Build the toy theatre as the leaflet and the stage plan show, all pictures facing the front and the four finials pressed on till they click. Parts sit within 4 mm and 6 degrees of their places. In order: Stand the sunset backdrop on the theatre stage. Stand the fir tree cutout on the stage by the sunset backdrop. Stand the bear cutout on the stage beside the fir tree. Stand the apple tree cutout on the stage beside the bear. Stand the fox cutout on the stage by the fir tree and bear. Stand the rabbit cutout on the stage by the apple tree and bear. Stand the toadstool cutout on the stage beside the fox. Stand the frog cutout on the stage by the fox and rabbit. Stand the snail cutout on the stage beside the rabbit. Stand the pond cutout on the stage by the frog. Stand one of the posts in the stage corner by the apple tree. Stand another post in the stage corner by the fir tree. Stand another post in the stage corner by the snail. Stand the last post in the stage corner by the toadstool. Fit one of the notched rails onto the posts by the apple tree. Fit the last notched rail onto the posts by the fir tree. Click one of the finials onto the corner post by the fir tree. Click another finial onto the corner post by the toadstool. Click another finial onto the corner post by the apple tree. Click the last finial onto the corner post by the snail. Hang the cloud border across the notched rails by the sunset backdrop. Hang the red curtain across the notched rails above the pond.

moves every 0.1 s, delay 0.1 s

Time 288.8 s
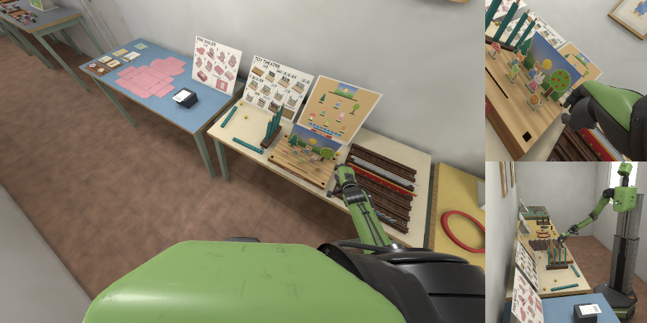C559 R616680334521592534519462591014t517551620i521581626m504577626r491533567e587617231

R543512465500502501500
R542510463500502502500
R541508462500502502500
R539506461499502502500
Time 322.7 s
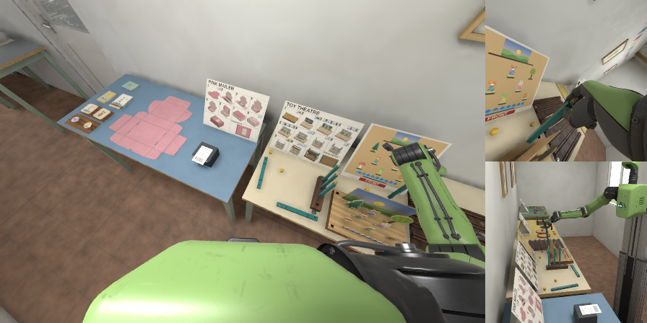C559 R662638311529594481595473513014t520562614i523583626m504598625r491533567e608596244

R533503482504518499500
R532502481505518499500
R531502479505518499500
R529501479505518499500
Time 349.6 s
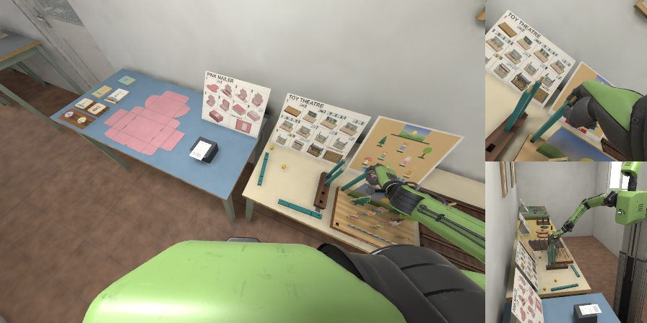C559 R626651317509598519541479589013t521564612i521586626m504598625r491533567e621567226

R498499500
R497499499500501499500
R497499499500502498500
R497499500
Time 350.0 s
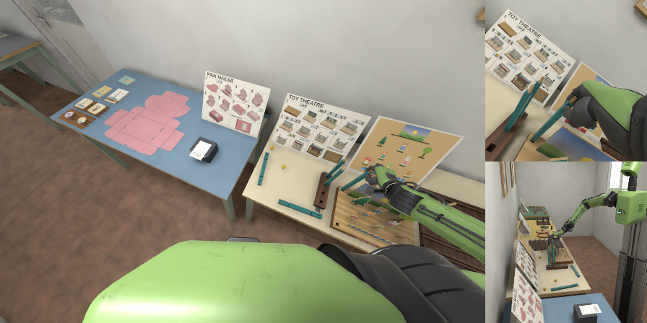C559 R625651316510598519541479589013t521564612i521586626m504598625r491533567e621567226

R498499500
R499499500
R499499499
hold
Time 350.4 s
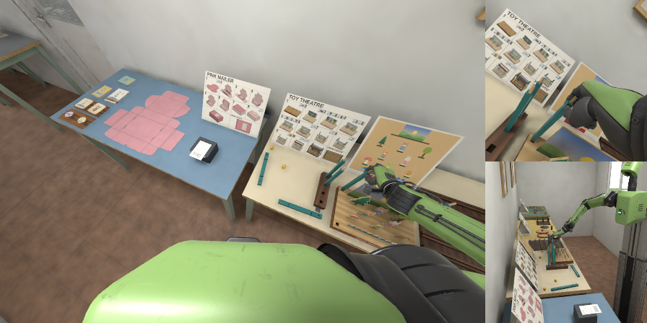C559 R624651316511598519542478588013t521564612i521586626m504598625r491533567e621568226

R499500500500500499500
hold
hold
hold
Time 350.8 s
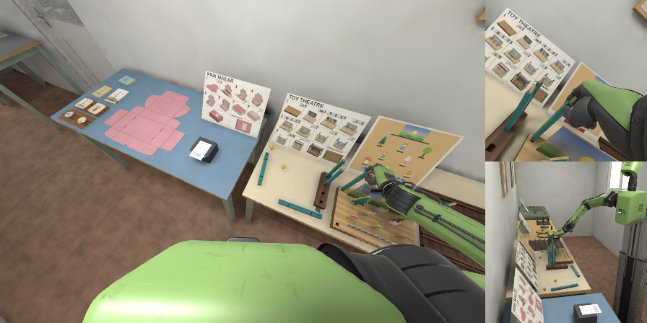C559 R624651316512598519542478588013t521564612i521586626m504598625r491533567e620569225

R500500500
hold
R500500499
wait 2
R500499500
hold
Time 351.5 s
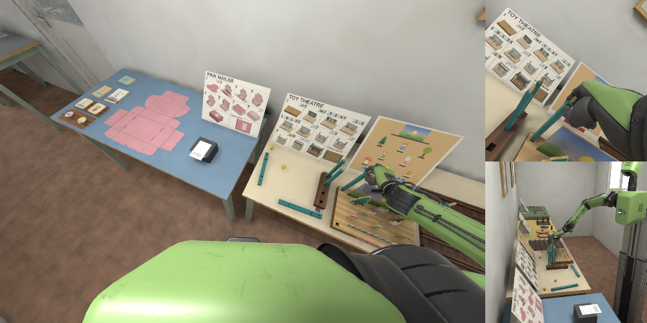C559 R624651316512598518542478588013t521564612i521586626m504598625r491533567e621569225

hold
hold
R500502500e500503500
R500505500e500506500
R500506500e500506500
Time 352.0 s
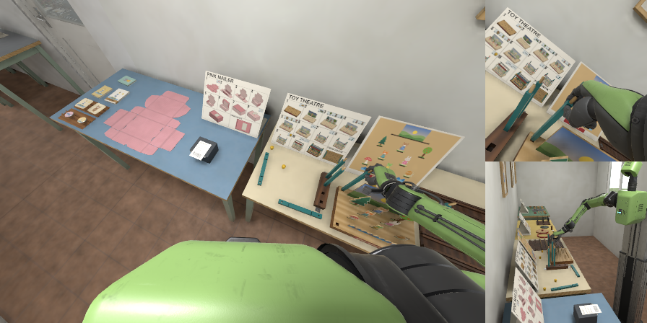C559 R624651316512598518542478588013t521564612i521586626m504598625r491533567e621568226

hold
hold
hold
hold
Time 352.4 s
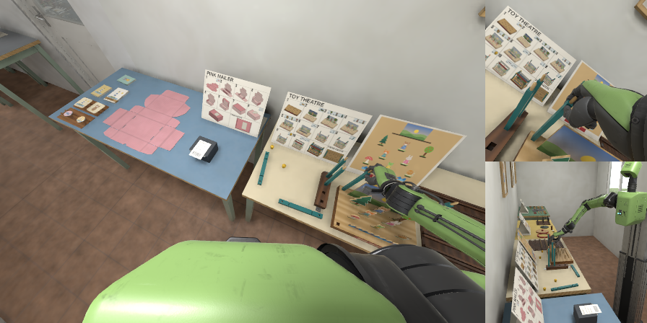C559 R624651316512598518542478588013t521564612i521586626m504598625r491533567e621568226

R499501500
R500506500e500506500
R500511500e501510501
R500512500e501510502
Re500506501
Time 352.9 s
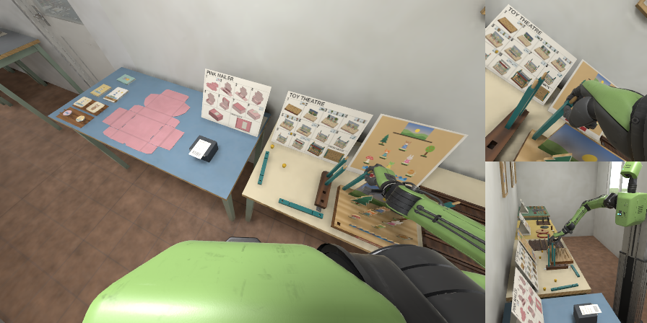C559 R624651316512598518542478588013t521564612i521586626m504598625r491533567e621569225

hold
hold
hold
hold
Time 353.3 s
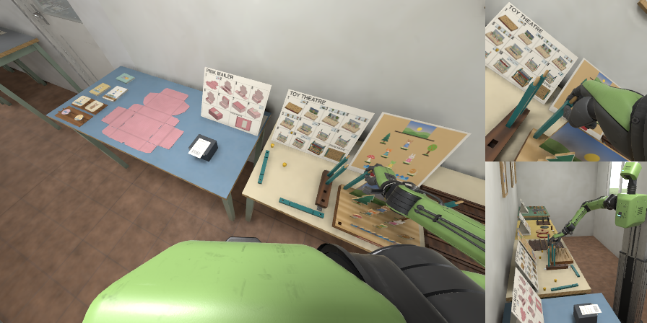C559 R624651316512598518542479588013t521564612i521586626m504598625r491533567e621568226

Rt497488507i500507500
Rt494470513i500509499
Rt494469513i500512499
Rt495474508i500507499
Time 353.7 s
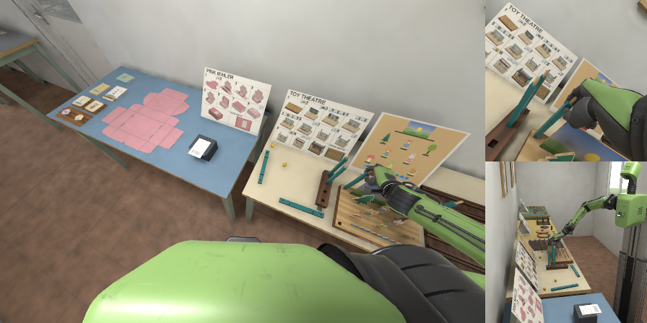C559 R624651316512598518542479588025t518554618i521590626m504598625r491533567e620569225

Rt499497501i500501500
Rt501507498i500497500
Rt502511497
Rt501507498
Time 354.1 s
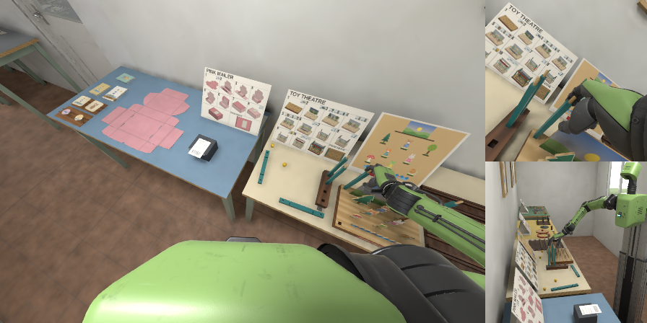C559 R624651316512598518542478588046t515536625i521595625m504598625r491533567e621569225

hold
hold
R500498500t500501500
R500492500e500491501
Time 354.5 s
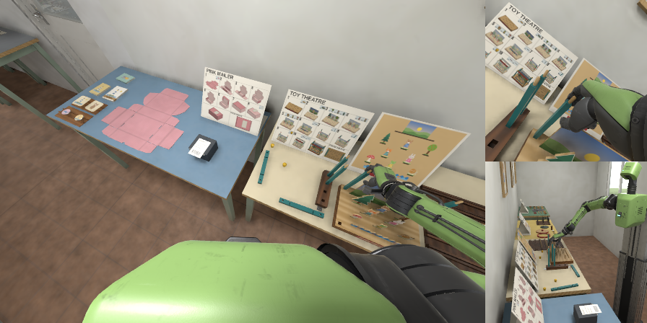C559 R624651316512598518542478588039t516543623i521594625m504598625r491533567e621569225

R499483500e500482500
R499475500500500500500e502472503
R499472499e504465507
R500472499e503467506
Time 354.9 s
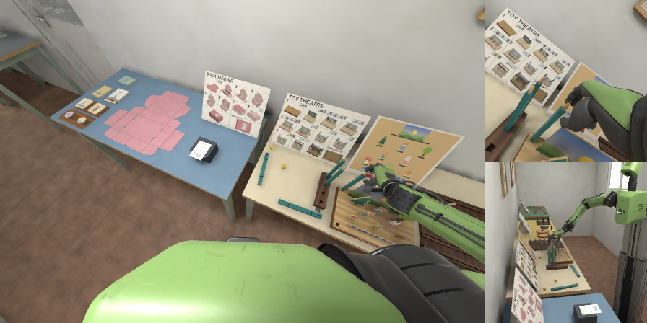C559 R624650316512598518542479588038t516543623i521594625m504598625r491533567e621568226

R500476499e501474502
R500481499e497486494
R500488499e496497492
hold
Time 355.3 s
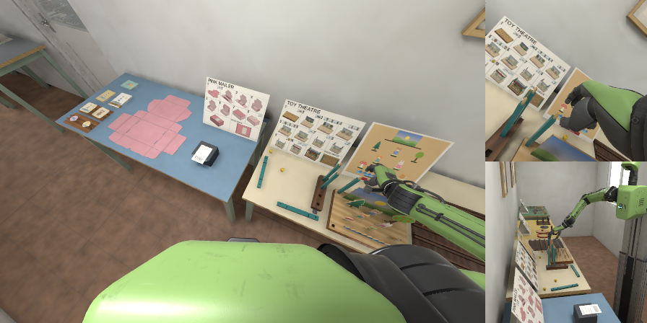C559 R624650316511598518542479588038t516543623i521594625m504598625r491533567e621567227

hold
hold
hold
hold
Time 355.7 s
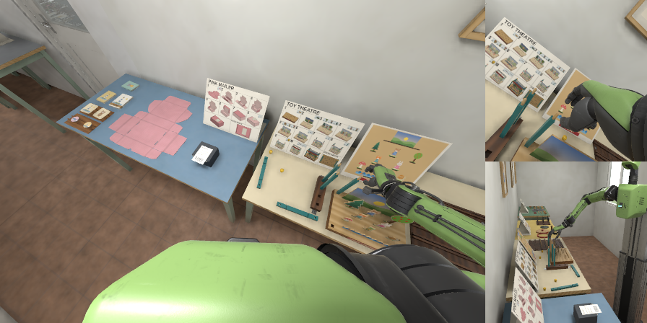C559 R624651316512598518542479588038t516543623i521594625m504598625r491533567e621568225

B500500506
B500500518
B500500531
R499500502 B500500533
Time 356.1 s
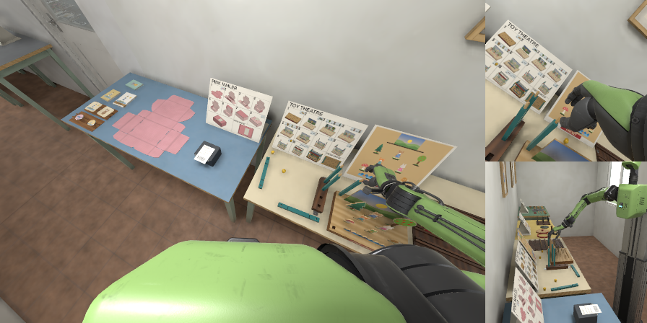C559 R624651316512598518542478588038t516543623i521594625m504598625r491533567e621568225

B500500520
hold
hold
R492495498500501500500 B500500500
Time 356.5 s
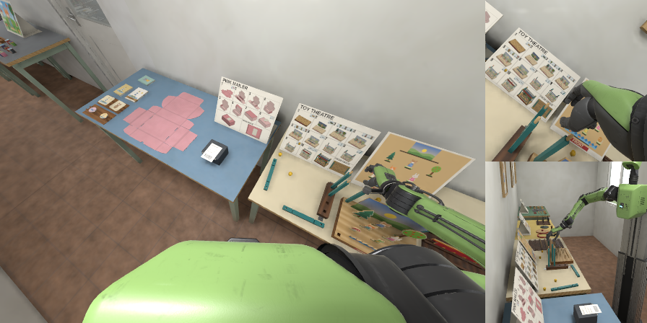C559 R624651316512598518542478588038t516543623i521594625m504598625r491533567e621568225

R482492499500503501500
R476489501500503501500
R477488501501503501500
R483490499501502501500
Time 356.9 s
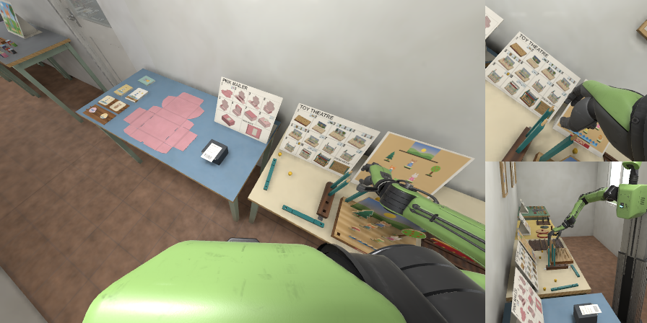C559 R617647316511598518545478587038t516543623i521594625m504598625r491533567e621568226

R489493498
R494496498500501501500
R496498500
R497499500
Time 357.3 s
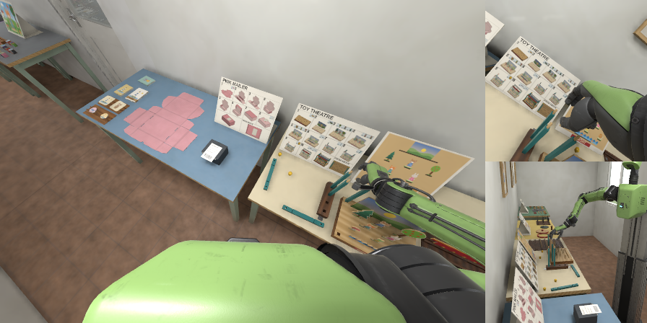C559 R613645316510598519547478585038t516543623i521594625m504598625r491533567e621566227

R497499500
hold
hold
hold
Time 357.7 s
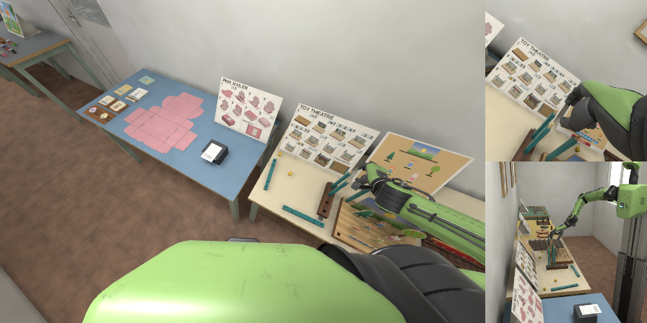C559 R612644316510598519547478585038t516543623i521594625m504598625r491533567e622566227

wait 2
R500502500e499504499
R500508500e499511499
R500517500e498522497
R500523501e497529495
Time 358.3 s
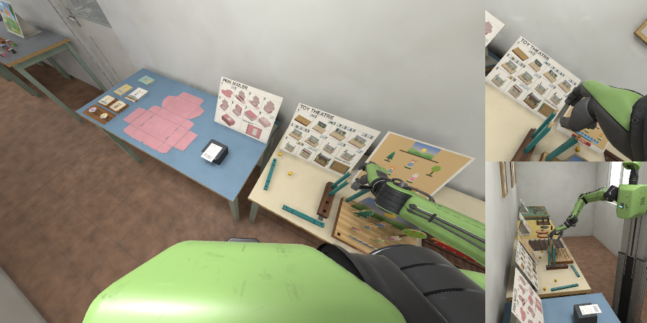C559 R612645316510598519547478585038t516543623i521594625m504598625r491533567e621566227

R500523501500500500500e498528497
R499518501e502515504
R499510501e503504506
hold
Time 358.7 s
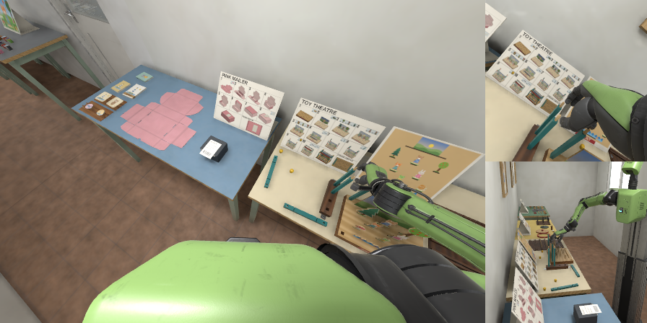C559 R612645316510598519547478585038t516543623i521594625m504598625r491533567e621568226

hold
hold
R500500499
hold
